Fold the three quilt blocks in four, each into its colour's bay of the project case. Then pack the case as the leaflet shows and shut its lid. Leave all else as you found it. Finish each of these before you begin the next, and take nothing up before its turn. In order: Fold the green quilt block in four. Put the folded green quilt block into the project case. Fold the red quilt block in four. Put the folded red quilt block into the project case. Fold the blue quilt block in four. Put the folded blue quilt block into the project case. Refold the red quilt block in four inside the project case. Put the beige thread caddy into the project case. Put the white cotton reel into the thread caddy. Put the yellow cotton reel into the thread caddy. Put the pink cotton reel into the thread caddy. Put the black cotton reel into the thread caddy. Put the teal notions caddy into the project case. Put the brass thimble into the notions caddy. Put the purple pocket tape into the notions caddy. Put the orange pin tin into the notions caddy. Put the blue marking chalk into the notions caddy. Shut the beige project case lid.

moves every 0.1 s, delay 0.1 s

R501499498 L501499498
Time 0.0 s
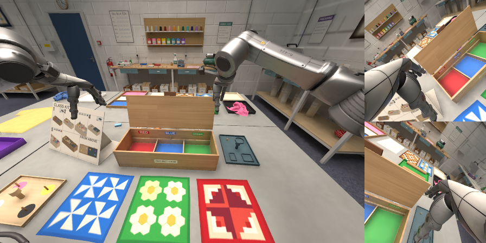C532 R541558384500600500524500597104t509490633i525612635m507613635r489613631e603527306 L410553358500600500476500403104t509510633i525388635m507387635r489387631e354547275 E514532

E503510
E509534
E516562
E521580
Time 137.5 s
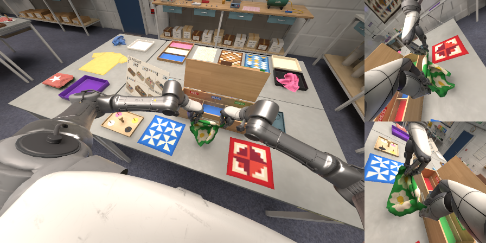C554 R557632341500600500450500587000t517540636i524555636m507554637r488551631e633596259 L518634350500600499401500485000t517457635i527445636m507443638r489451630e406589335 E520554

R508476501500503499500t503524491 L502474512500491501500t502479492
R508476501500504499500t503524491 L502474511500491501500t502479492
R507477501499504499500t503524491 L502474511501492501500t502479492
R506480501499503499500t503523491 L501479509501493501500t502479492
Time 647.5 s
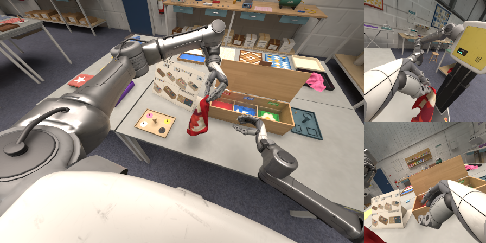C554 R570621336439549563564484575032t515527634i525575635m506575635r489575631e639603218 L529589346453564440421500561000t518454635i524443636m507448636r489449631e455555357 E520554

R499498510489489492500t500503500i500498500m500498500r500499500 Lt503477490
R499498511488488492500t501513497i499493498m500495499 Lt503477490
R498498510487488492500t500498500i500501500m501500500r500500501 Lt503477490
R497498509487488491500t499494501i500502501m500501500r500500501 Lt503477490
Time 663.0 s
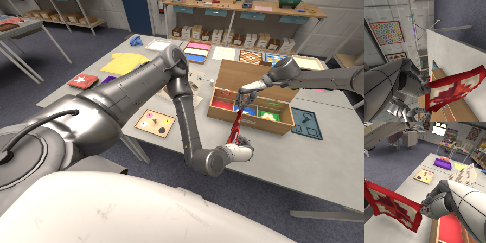C554 R581621361493594467406505534000t518547634i525556636m505551635r489552631e619535296 L563621309532550580406505534000t518454634i524443636m507449635r489449631e490555347 E520554

Rt502522491 Lt503477490
Rt502522491 Lt503477490
Rt502522490 Lt503477490
R498501500500500499500t502521490 L497501500499500499500t503477490
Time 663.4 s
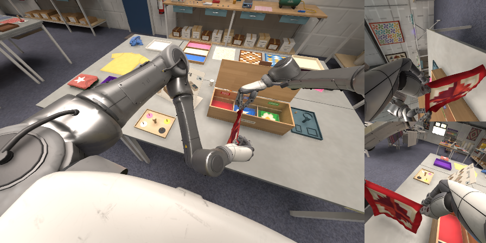C554 R581621361493594467406505534000t518547634i525557636m505551635r489552631e619535296 L563621309532550580406505534000t518454634i524443637m507449635r489449631e490555347 E520554

R495506500499500498500t502521490 L495507501499500498500t503477490
R491512502498500497500t502522491 L491512502499500496500t503477490
R487516504498500496500t502522491e487515510 L487515503499500495500t503477490
R484516505499500495500t502522491e488519510 L483516504499500496500t503477490
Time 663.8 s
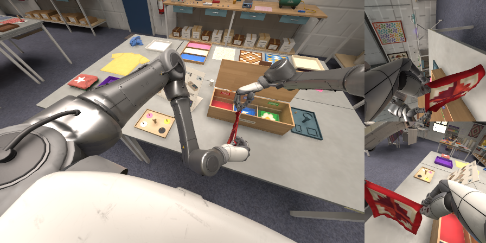C554 R579625362496593465406508534000t518547634i525556636m505551635r489552631e617537298 L560625310534550580406509534000t518454634i524443637m507449635r489449631e487559348 E520554

R481514506499500496500t502521491e484516512 L481516505499500497500t503477490
R480513505500500497500t502521491e483513512 L480515505499500497500t503477490
R479513505501500498500t502521491 L480515506t503477490e474516505
R480514506502500499500t502521491 L481515506t503477490e467521505
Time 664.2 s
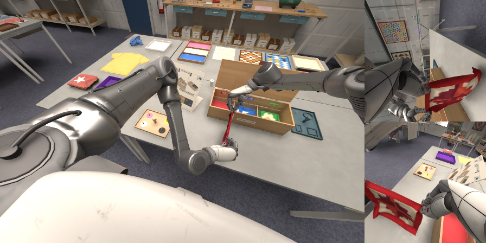C554 R572631364501593464407514534000t518547634i525557636m505551635r489552631e611542301 L553632313537550579407514534000t518454634i524443637m507449635r489449631e481565349 E520554

R481515505502500499500t502521491 L481515506t503477490e464523503
R481515505502500499500t502521491 L481515506t503477490e464521502
R482515505503500500500t502521491 L482516505500500501500t503477490e465520500
R482515504503500500500t502521491 L483516504t503477490e466519498
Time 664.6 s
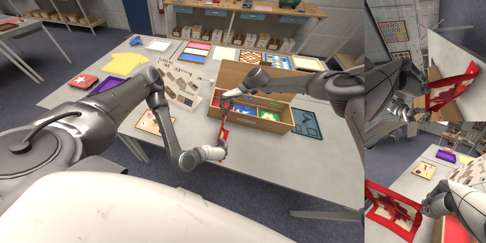C554 R564638367502594466407514534000t518547634i525557637m505551635r489552631e606547305 L545639316536550579407514534000t518454634i524443637m507450635r489449631e467574351 E520554

R483515504503499501500t502521491 L483515504500500501500t503477490e466517497
R483515504503499501500t502521491 L482515505501500502500t503477490e467516496
R483515504504500502500t502521491 L483516505501500502500t503477490e468515495
R483514505504500502500t502521491 L483516505501500503500t503477490e469513494
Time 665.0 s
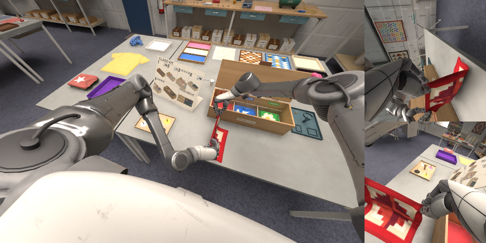C554 R557645370501595470406511534000t518547634i525557637m505551635r489552631e602553307 L538646318535550579407511534000t518454634i524443636m507449635r489449631e453582349 E520554

R483515505504500502500t502521491 L483515505501500503500t503477490e469512493
R484514504504500502500t502521491 L484514505501500503500t503477490e473509494
R487511503503500502500t502521491 L486512504501500503500t503477490
R492507501502500502500t502521491 L491508502t503477490
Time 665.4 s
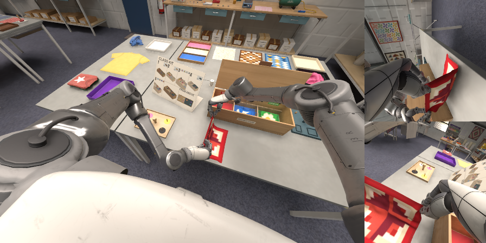C554 R550652372498597475406507534000t518547634i525557636m505551635r489552631e598560307 L531653321532551580406506534000t518454634i524443636m507449635r489449631e440588346 E520554

Rt502521491 L496503500t503477490
R500500499t502521491 Lt503477490
Rt502521491 Lt503477490
Rt502521491 Lt503477490
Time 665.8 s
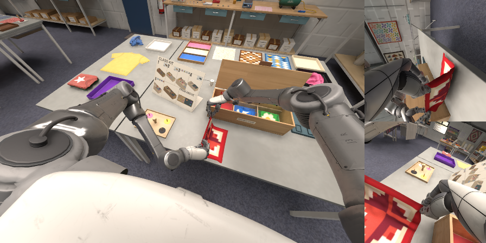C554 R548654373496597476406505534000t518547634i525557636m505551635r489552631e597563307 L529654322532551580406506534000t518454634i524443636m507449635r489449631e437589346 E520554

Rt502521491 Lt503477490
Rt502521491 Lt503477490
R501498498t502521491 Lt503477490
Rt502521491 Lt503477490
Rt502521491 Lt503477490
R500499498t502521491 Lt503477490
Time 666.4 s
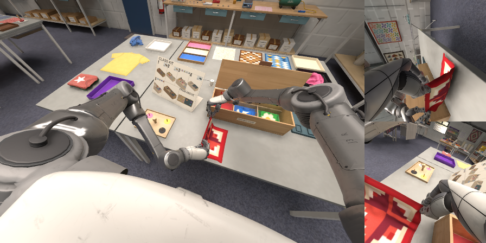C554 R548653373496597476406505534000t518547634i525557636m505551635r489552631e597562307 L529654322532551580406506534000t518454634i524443636m507449635r489449631e438589346 E520554

Rt502521491 Lt503477490
Rt502521491 Lt503477490
R504499496502500501500t502521491 L504500497501500502500t503477490
R510499493503500503500t502521491 L509500494501500504500t503477490
R517500489504500505500t502521491 L515500491501500506500t503477490
R521501488505500506500t502521491 L518501489501500508500t503477490e526502501
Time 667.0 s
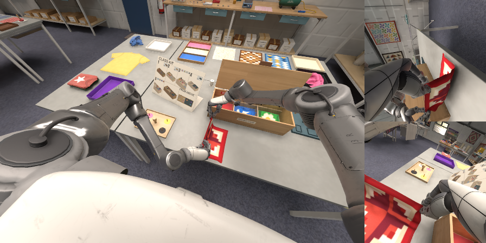C554 R550654372495597478406503534000t518547634i525557636m505551635r489552631e601562306 L531654321531551580406503534000t518454634i524443636m507449635r489449631e441589346 E520554

R523504488506500506500t502521491 L519503488500500508500t503477490e530502500
R522506488506500506500t502521491 L519506489500500508500t503477490
R520509490506501506500t502521491 L519509491500500508500t503477490
R519512491506501505500t502521491 L518511492500500507500t503477490
